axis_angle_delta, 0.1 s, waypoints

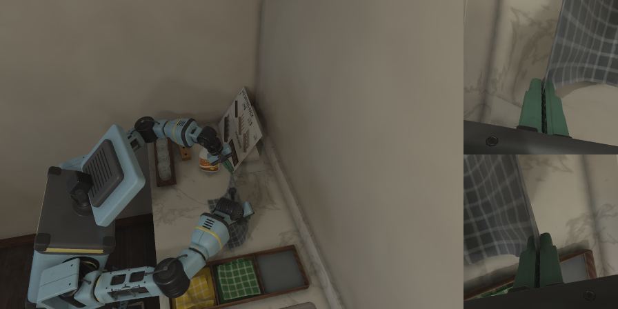R 694 -53 186, 45 31 -84, 88 0 47, 2. L 684 209 203, 46 -23 -86, -88 0 -47, 2. Base. Camera 440 -845 1396, 16 68 -71, 98 -22 1

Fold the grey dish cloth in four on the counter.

right position: -3.7 0.1 3.6; rotation: 0.00 0.97 0.23 0.1; gripper: 0.0
left position: -3.6 0.1 3.6; rotation: 0.21 0.97 0.10 0.3; gripper: 0.0
base: 0.0 0.0 0.0
